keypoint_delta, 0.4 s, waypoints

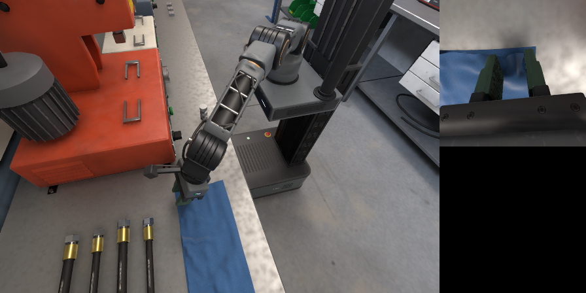R -100 539 236, -40 90 -15, -36 0 93, 30. Camera 578, 1 80 60, 100 -1 0

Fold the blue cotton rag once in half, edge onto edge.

R501515497497499504501499496
